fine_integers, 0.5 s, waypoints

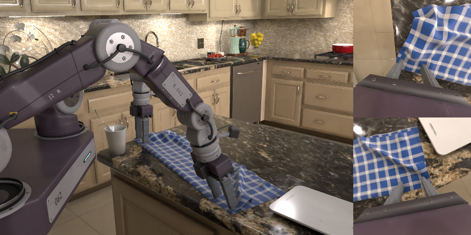R 507 102 18, 29 18 -94, 52 -85 0, 55. L 229 587 15, -3 -2 -100, 52 -85 0, 54. Camera 410 -694 480, -3 96 -28, 100 2 -3
50657,10218,1836,-28921,-8203,-5138,5462,22925,58713,1521,30115,8474,-573,5403

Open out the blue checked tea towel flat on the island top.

51061,9819,6633,-28940,-8176,-5104,5505,22831,59245,6226,30088,8470,-553,5469
